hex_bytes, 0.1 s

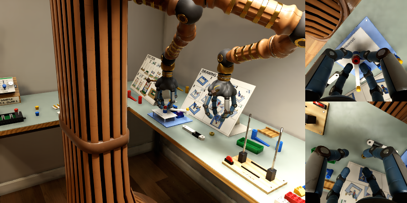R 343 504 1164, 0 100 0, -18 0 98, 60, tips 0 -40 179, 39 0 179, 0 40 179, -40 0 179. L 98 563 1415, 0 100 0, -53 0 85, 34, tips 0 27 179, 27 0 179, 0 -27 179, -27 0 179. Base. Camera 652, 1 36 93, 100 -4 0

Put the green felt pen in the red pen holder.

800800800800800800B0F8008008008008008008008008008008008007C981975880081080DD738007D57F37D88007FA8008218008288007FA800800800
